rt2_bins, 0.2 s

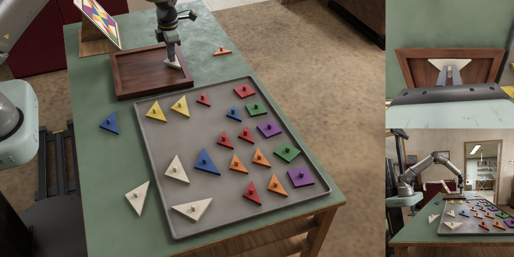R 618 207 50, 0 -1 -100, 5 -100 1, 11. Base. Camera 393 -888 800, 18 68 -71, 95 -30 -5

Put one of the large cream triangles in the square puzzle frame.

0 128 127 127 128 128 128 255 128 128 128
